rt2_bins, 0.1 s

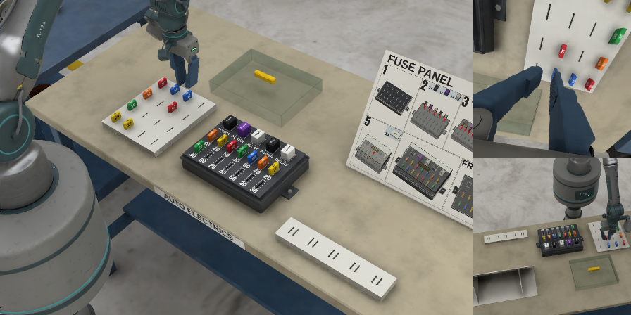R 587 -44 98, -1 0 -100, 18 98 -1, 19. Base. Camera -552 -984 1221, 59 41 -70, 50 -86 -8

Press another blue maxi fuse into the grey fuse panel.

0 131 131 121 128 128 128 202 128 128 128
